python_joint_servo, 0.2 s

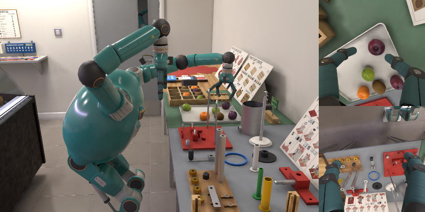R joints 70 135 1 109 144 -112 -55, 288 -351 307, 0 0 -100, 0 100 0, 126, tips 0 -75 146, 12 74 147, -12 74 147. L joints 122 60 -75 62 -83 101 0, 640 268 88, -4 2 -100, 87 -49 -4, 90, tips 0 36 144, 12 -39 147, -12 -103 128. Torso joints 336. Base. Camera 346 -1449 629, -6 94 -33, 100 5 -2
right.servo_j([1.218, 2.354, 0.013, 1.903, 2.505, -1.962, -0.962])
right.gripper.move(0.126)
right.move_thumb(0.000, -0.075, 0.146)
right.move_index(0.012, 0.074, 0.147)
right.move_middle(-0.012, 0.074, 0.147)
left.servo_j([2.127, 1.056, -1.315, 1.083, -1.442, 1.755, 0.000])
left.gripper.move(0.090)
left.move_thumb(0.000, 0.036, 0.144)
left.move_index(0.012, -0.039, 0.147)
left.move_middle(-0.012, -0.103, 0.128)
torso.move(0.336)
base.move(0.000, 0.000, 0.000)

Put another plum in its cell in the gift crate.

right.servo_j([1.219, 2.353, 0.012, 1.903, 2.506, -1.962, -0.962])
left.servo_j([2.117, 1.016, -1.321, 1.036, -1.457, 1.730, -0.014])
left.move_thumb(0.000, 0.035, 0.144)
